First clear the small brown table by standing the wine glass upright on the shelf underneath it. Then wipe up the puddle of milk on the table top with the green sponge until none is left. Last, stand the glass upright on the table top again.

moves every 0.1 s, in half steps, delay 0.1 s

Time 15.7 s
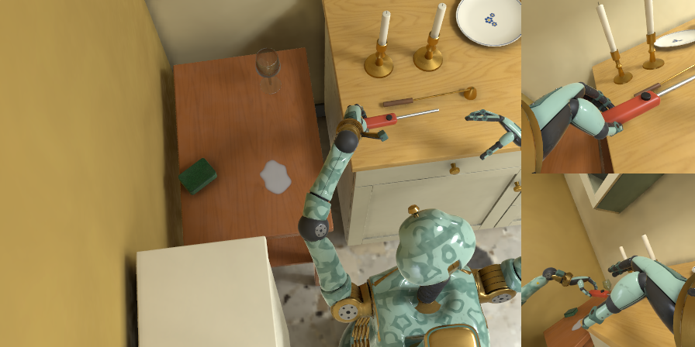C567 R596874423404517476471463588081t513490603i518589604m503590605e646877359 L527890444537591516523508403024t513480604i518444605m504444605e495873367

L395482500506478502500
L392486500506476502500e477504485
L392490500507474504500
L393498499506474506500t502475491i499516494
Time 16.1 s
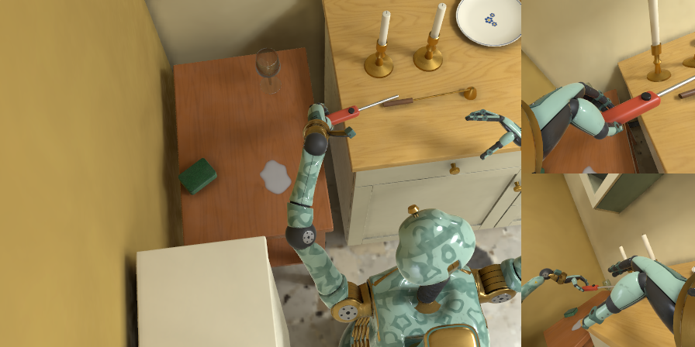C567 R597874423404517476471463588081t513490603i518589604m503590605e646877359 L504886445533591526539513409024t513480604i518444605m504444605e488873363

L393508499502472508500
L395518500499472512500
L398524498500472514500
L401530494496470517500t503474491i499517494
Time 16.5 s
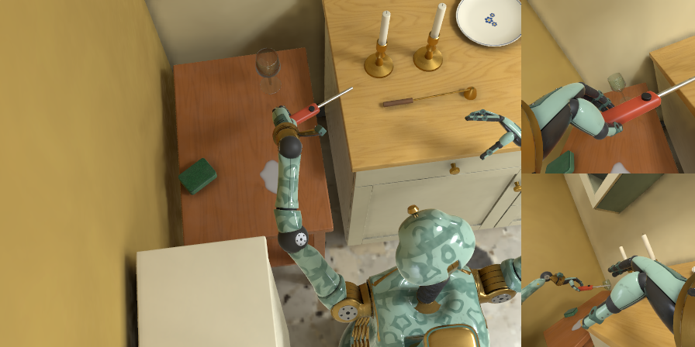C567 R596874423404517476471463588081t513490603i518589604m503590605e646877359 L483888446522592533554516417024t512481604i518444605m504444605e483876361

L402536495492470519500
L407544496491470521500
L410550495492470523500
L413554497493472524500
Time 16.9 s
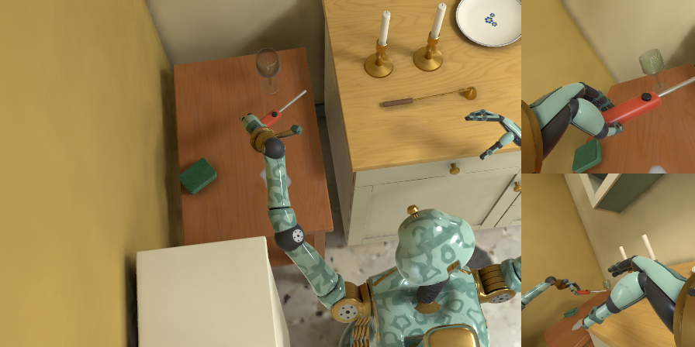C567 R596874423404517476471463588081t513490603i518589604m503590605e646877359 L457897446500595530570522432024t512481604i518444605m504444605e481879363

L416556500498474525500
L423560507507478529500
L435562515516484530500
L458556520523494527500
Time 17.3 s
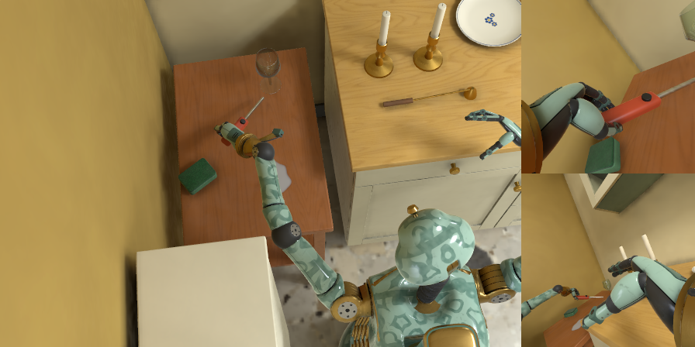C567 R596874423404517476471463588081t513490603i518589604m503590605e646877359 L438910447475592530576538447024t512481604i518444605m504444605e479885366

L480546523528502523500
L497534522528508519500
L506526521524510514500e501516513
L508516513518508509500e502514511
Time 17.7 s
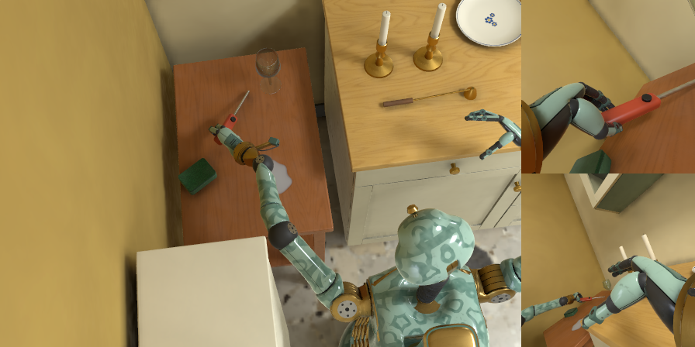C567 R596874423405518476471463588081t513490603i518589604m503590605e646877359 L433918453463581545568557454024t512481604i518444605m504444605e477888367

L508508506511506505500t504473491
L504502501
hold
hold
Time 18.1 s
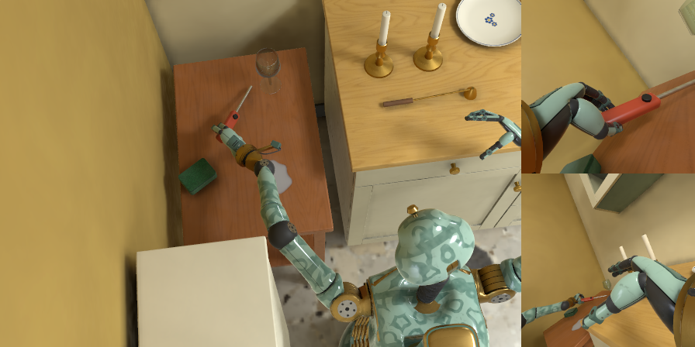C567 R596874423405517476471463588081t513490603i518589604m503590605e646877359 L434921455462575554564564457024t513481604i518444605m504444605e477890368

hold
hold
L504498498
L505498496
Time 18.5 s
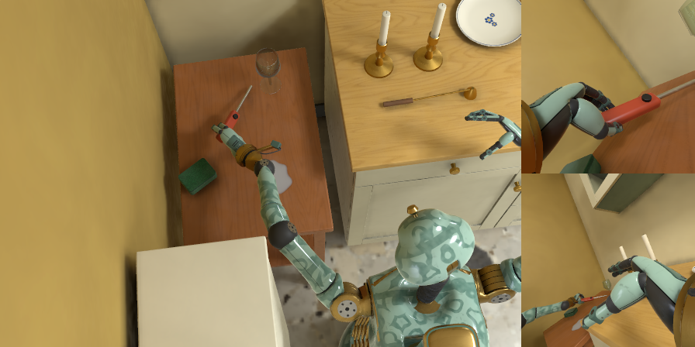C567 R596874423405517476471463588081t513490603i518589604m503590605e646877359 L434921455462575554564564457024t513481604i518444605m504444605e477890368

hold
hold
hold
L505500503500502500500
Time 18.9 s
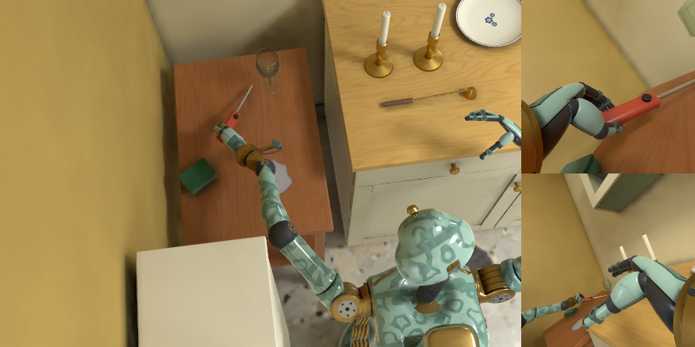C567 R596874423405517476471463588081t513490603i518589604m503590605e646877359 L435920455462575554564564457024t513481604i518444605m504444605e477890368

L508502513501504498500
L515502524504506498500
L520502532504508498500
L520502535501508498500
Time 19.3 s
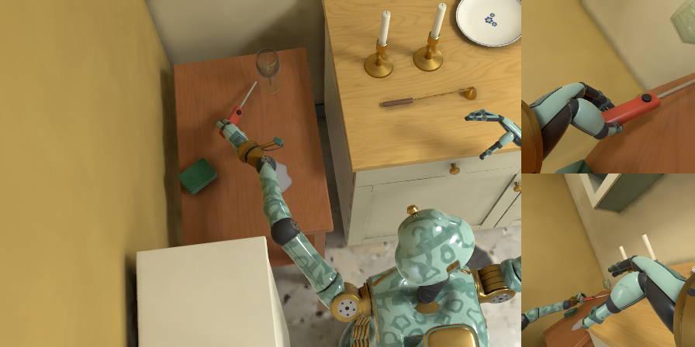C567 R596874423405517476471463588081t513490603i518589604m503590605e646877359 L437921460465575556563564455024t513481604i518444605m504444605e478892370

L520502535501508498500
L517500525504506498500
L511502512504506498500
L506504502501508498500
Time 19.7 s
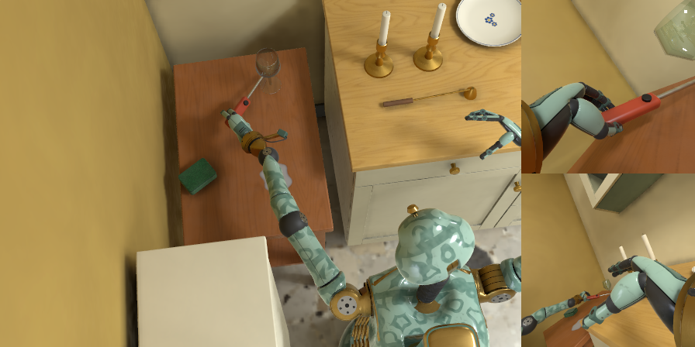C567 R596874423404517476471463588081t513490603i518589604m503590605e646877359 L441921468469575559562563453024t513481604i518444605m504444605e483897376

L502506497500510500500
L501508496500510500500
L499508494500512500500
L499506494502512501500
